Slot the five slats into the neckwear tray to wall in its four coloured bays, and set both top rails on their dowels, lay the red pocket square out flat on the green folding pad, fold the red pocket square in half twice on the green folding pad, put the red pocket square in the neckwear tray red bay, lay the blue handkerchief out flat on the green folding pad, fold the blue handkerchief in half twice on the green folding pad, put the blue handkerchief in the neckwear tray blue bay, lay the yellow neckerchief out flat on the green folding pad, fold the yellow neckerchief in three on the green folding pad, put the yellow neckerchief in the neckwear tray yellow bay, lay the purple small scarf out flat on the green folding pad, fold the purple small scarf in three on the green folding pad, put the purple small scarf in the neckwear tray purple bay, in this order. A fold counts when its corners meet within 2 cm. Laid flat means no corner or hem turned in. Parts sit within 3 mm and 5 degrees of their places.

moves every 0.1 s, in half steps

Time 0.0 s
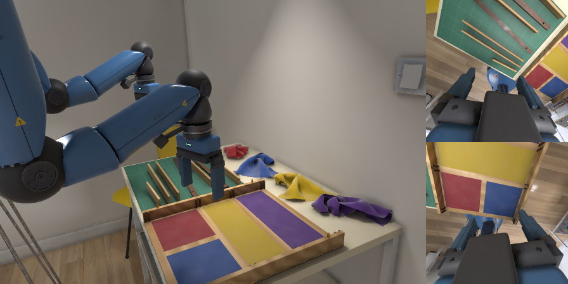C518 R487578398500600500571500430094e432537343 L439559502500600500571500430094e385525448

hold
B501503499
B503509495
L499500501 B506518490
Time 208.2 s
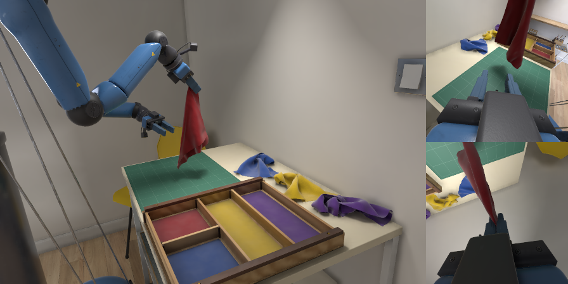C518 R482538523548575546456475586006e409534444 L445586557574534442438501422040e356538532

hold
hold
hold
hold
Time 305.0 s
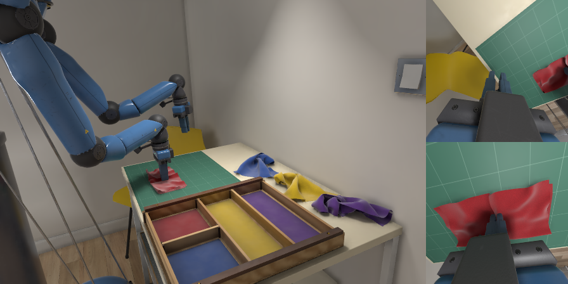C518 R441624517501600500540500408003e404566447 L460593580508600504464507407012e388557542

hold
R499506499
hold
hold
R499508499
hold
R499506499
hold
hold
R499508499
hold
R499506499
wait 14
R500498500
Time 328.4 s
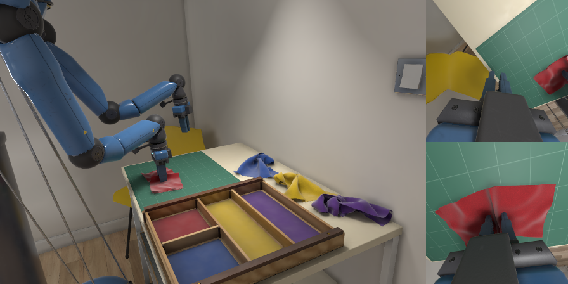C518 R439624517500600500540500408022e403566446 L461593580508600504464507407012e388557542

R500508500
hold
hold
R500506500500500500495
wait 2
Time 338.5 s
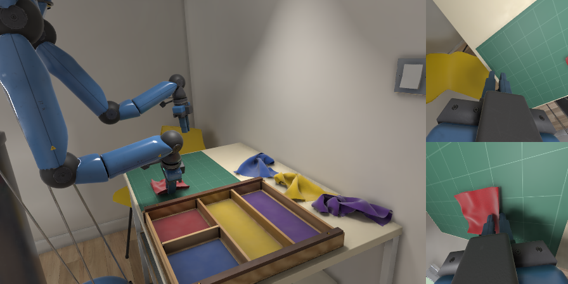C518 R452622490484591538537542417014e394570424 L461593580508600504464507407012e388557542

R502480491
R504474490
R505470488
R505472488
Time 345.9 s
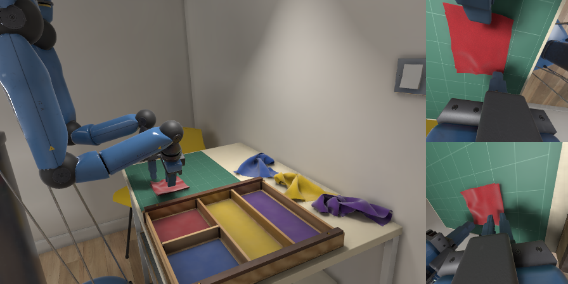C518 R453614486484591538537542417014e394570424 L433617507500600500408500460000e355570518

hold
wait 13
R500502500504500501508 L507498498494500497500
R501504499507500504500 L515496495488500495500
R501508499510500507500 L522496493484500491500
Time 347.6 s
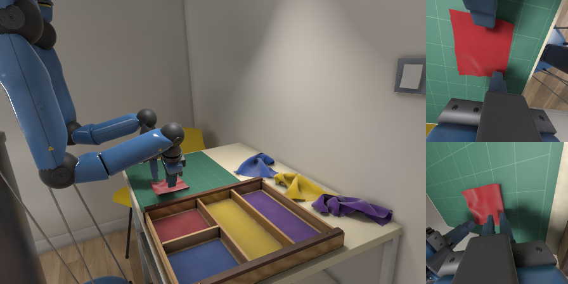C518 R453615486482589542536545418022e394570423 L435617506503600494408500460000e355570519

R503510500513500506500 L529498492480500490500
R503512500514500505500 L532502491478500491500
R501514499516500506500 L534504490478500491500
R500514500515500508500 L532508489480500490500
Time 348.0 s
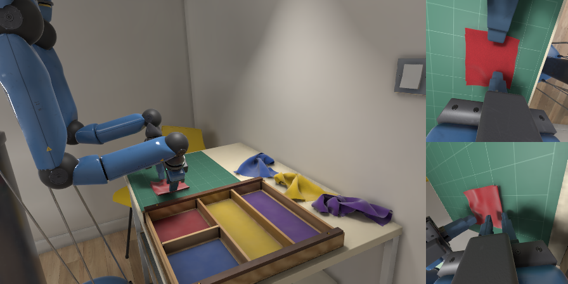C518 R454618486477583552533556424022e394570423 L442618504509597477408500460000e357570519

R501514501513500506500 L529510489481500491500
R503514503512500505500 L521512492487498494500
R500512503509502502500 L514514494491500495500
R499508501506500503500 L507514498
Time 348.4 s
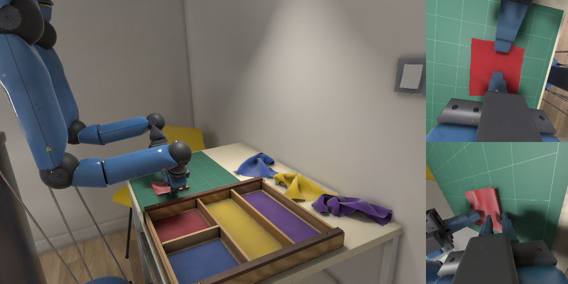C518 R454620487475578558531563429022e394570423 L447621502514594469408500460000e359569520

R499508501 L503510500499500499500
R501504501503500500500 L500506500
hold
hold
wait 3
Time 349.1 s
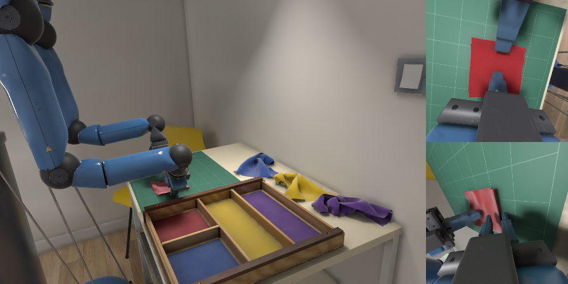C518 R454621487474576559531564430022e395570423 L447622503514594468408500460000e359569520

L500502500
hold
L500502500
L500502500
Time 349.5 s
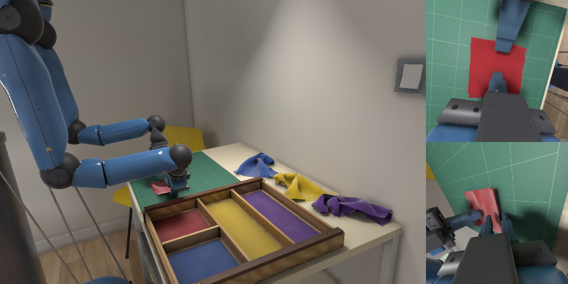C518 R454621487474577559531564430022e395570423 L447622503514594468408500460000e359569520

L499502499
L499502499
L500502500
hold
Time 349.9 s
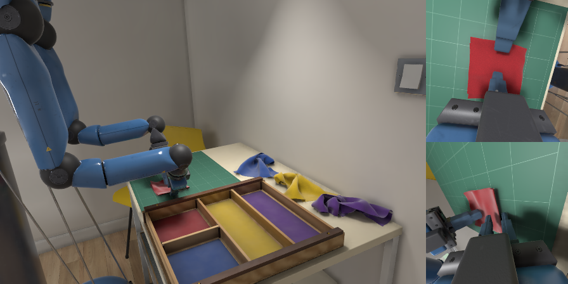C518 R454621487474577559531564430022e395570423 L447623502514594468408500460000e359569520

hold
hold
R497498503
R496498504
R495500509
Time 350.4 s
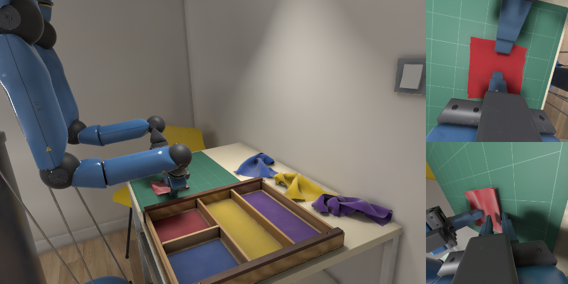C518 R454621487474577559531564430022e394570423 L447623502514594468408500460000e359569520

R495500512
R494498513
R492498512499500501500
R492500512
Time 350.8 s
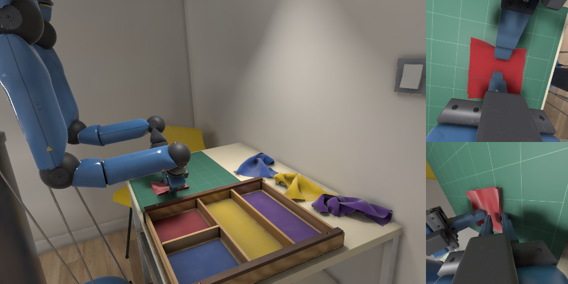C518 R452621490474577559531564430022e394570423 L447623502514594468408500460000e359569520

R495498512
R495498509
hold
R499500501
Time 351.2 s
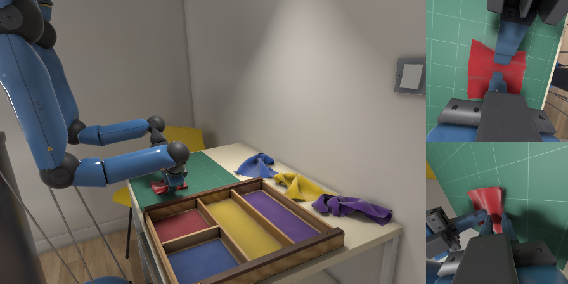C518 R451621492474577559530564429022e394570423 L447623502514594468408500460000e359569520

hold
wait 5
R501500496499500499500
R504500493497500497500
R506500487493500496500
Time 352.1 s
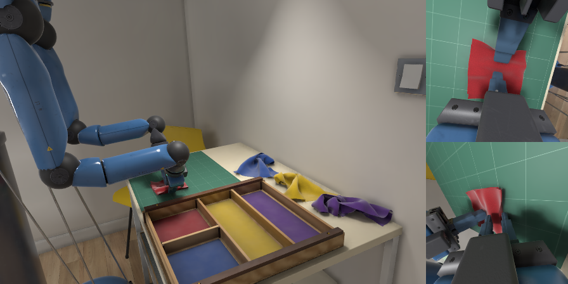C518 R452621491475578557531562428022e394570423 L447623502514594468408500460000e359569520

R508502483488500495500
R508504485483500492500
R505504488478500488500
R504504493475500488500
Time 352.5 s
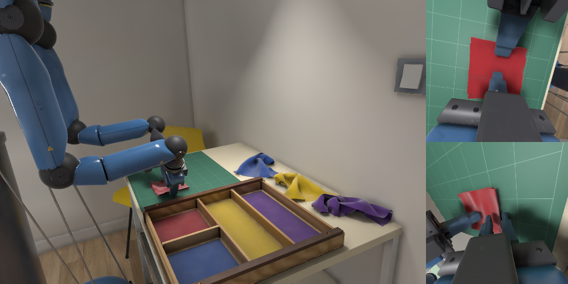C518 R453622488481587546535549420022e394570423 L447623502514594468408500460000e359569520

R503504494475500488500
R501502496480500490500
R500502497487500494500
R501502499494500497500
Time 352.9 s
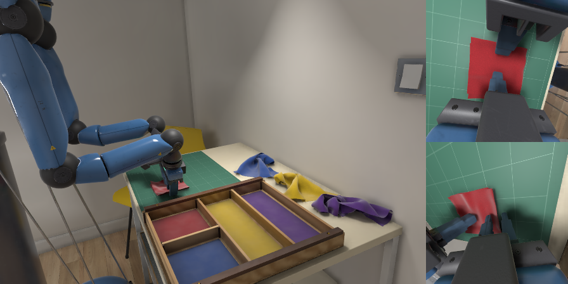C518 R453623487486593534537536415022e394570424 L447623502514594468408500460000e359569520

hold
hold
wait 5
R497498503
R497498506
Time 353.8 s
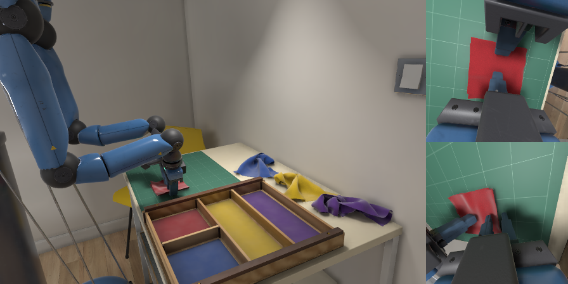C518 R453623487486593534538536415022e394570424 L447623502514594468408500460000e359569520

R496500507
R495500509501500501500
R496500510
R496498510503500503500
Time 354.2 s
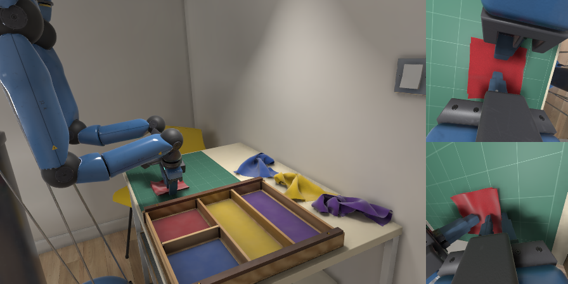C518 R453623489485593534537537415022e395570424 L447623502514594468408500460000e359569520

R495496509507500504500
R496496507512500505500
R497496506513500506500
R497496503515500508500
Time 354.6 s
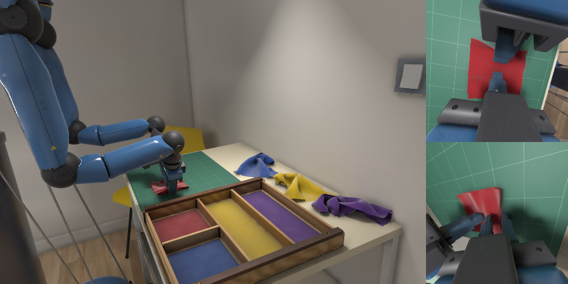C518 R452622491481589542536546419022e395570424 L447623502514594468408500460000e359569520

R497494503516500506500
R497494503516500506500
R500496503516500506500
R500496503516500506500
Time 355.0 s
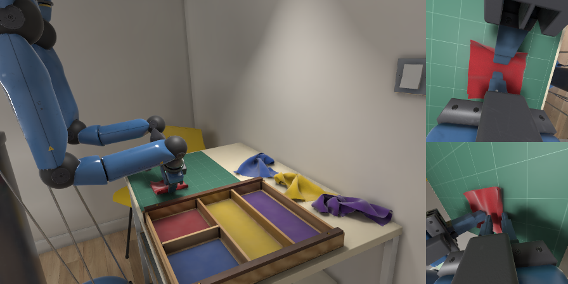C518 R451621491478583551533556424022e394570424 L447623502514594468408500460000e359569520

R499496501515500508500
R497494503515500508500
R497494503516500506500
R497496503514500505500
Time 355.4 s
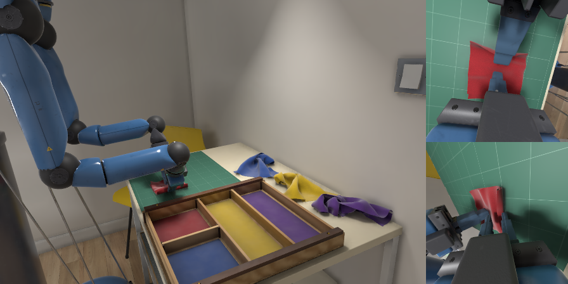C518 R451620492473575561530566431022e394570423 L447623502514594468408500460000e359569520

R497496506512500505500
R496498507509500505500
R498500509506500503500
R498500509504500501500
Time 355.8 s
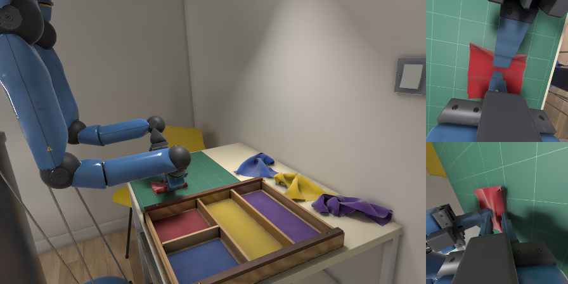C518 R450619494471569566528572437022e395570423 L447623502514594468408500460000e359569520

R496502507
R497500506501500501500
hold
hold
R500500500
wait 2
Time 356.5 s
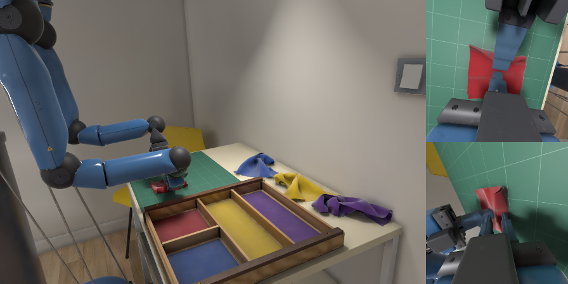C518 R450620495470568567527573437022e395570423 L447623502514594468408500460000e359569520

hold
hold
R500500500497500497500
R500502497493500496500
R500504494490500496500
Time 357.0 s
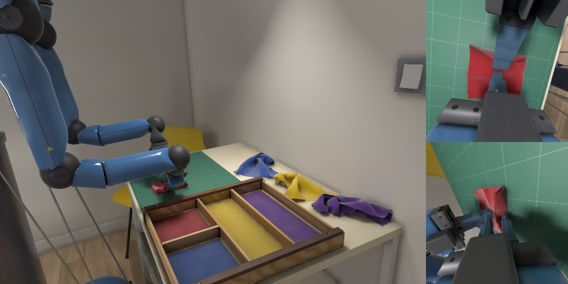C518 R450620494472571564529570435022e395570423 L447623502514594468408500460000e359569520

R503506494487500494500
R503506494484500491500
R503506494484500494500
R501504496488502495500
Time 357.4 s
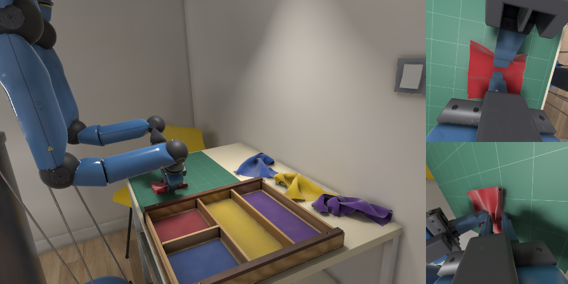C518 R451621493476579556532561427022e394570423 L447623502514594468408500460000e359569520

R503502497493502496500
hold
hold
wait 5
R500500497500498500495
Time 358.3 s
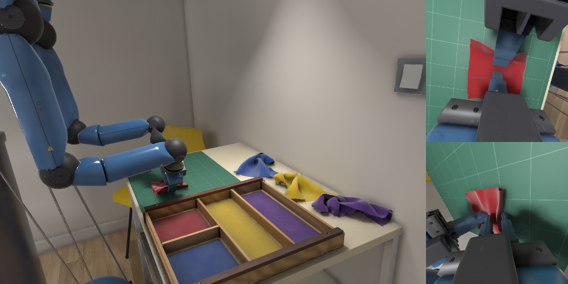C518 R451622493477581554532559426022e394570423 L447623502514594468408500460000e359569520

R501502496500498500490
R501504496
R501504496499502499487
R503506494
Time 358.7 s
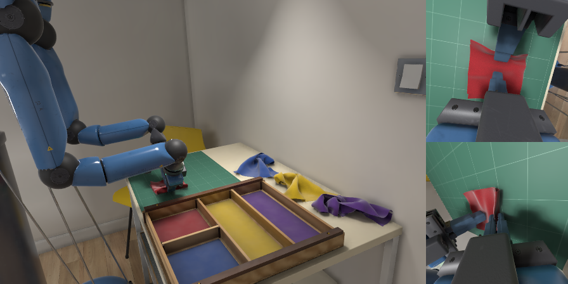C518 R451622492477581554532559426007e394570423 L447623502514594468408500460000e359569520

R503504497500500500495
R503502497
R501502496
hold
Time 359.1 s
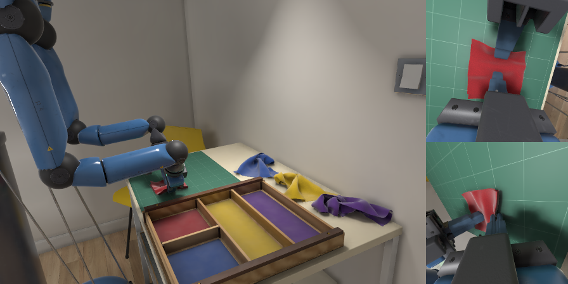C518 R452623491477581554532559426002e394570423 L447623502514594468408500460000e359569520

hold
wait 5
R500496500 L500494500
R500482500e500482500 L500482500e500482500
R500466500e500464500 L500466500e500464500
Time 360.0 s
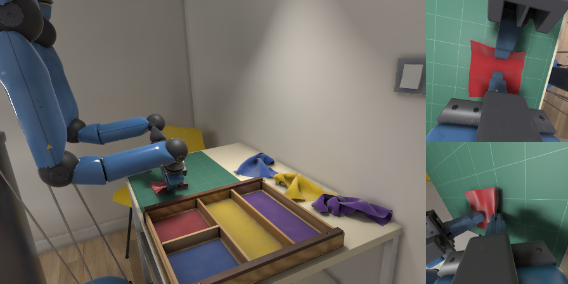C518 R452620491477581554532559426002e394569423 L447620502514594468408500460000e359568520

R500456500e500456500 L500456500e500456500
R500454500e500458500 L499454499e500458500
R500460500e500460500 L500460500e500460500
R500474500e500468500 L500476500e500468500
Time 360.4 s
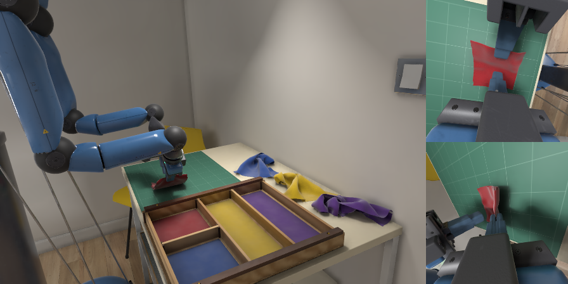C518 R452611491477581554532559426002e394559423 L447611502514594469408500460000e359559520

hold
L500498500
R500500500
hold
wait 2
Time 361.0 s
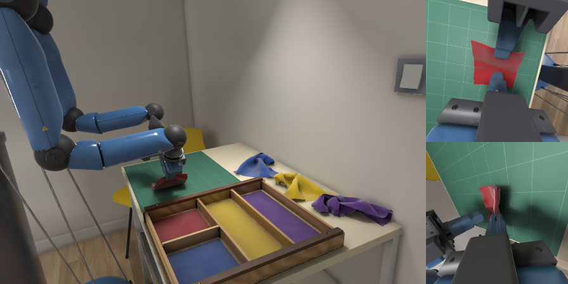C518 R452611491477581554532559426002e394558423 L447610502514594468408500460000e359557520

R500494497499500499500 L502496507501494501500
R500486494 L506490517503488503500
R499480489497500497500 L511486524503482503500
R499478486494500495500 L514484529503478506500
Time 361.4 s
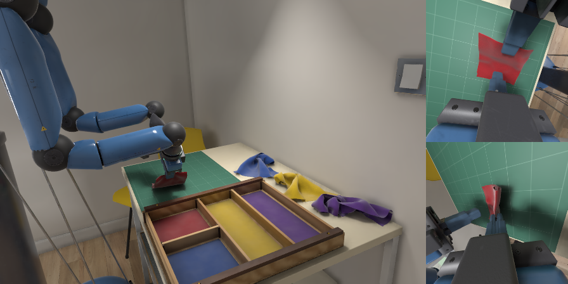C518 R452608490478582553533557425002e393558423 L448609506515595471412500453000e359557520

R501474484493500496500 L516482533505474507500
R501470484493500496500 L516480536506472505500
R501470484494500495500 L516480539507470507500
R501472484494500495500 L517478537507470507500
